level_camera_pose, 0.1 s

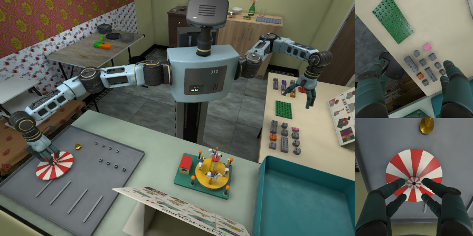R -582 724 495, 2 100 -5, 94 -4 -34, 33, tips 19 -24 131, 19 24 131, -19 24 131, -19 -24 131. L 639 597 784, -1 100 -1, 54 0 -84, 112, tips 19 66 131, 19 -66 131, -19 -66 131, -19 66 131. Base. Camera 1575, 0 69 73, 100 -1 0
R355681374502600495594496466033t500500500i500500500m500500500r500500500 L660649446499600499554500416112t500500500i500500500m500500500r500500500 B500500500

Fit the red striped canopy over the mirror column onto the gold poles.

R355685374502600495594496466032
